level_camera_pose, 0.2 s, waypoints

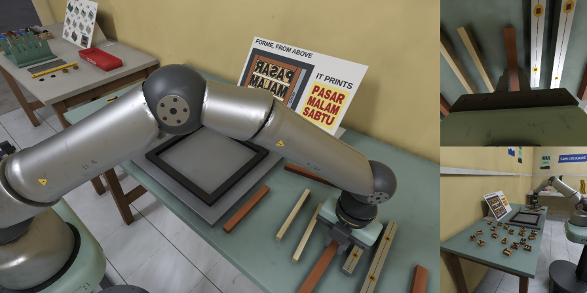R 263 568 298, 0 100 0, 72 0 -69, 19. Base. Camera 587, -1 66 75, 100 1 0
R566642324500600500572500431019 B500500500

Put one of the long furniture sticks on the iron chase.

R566641324500600500572500431009
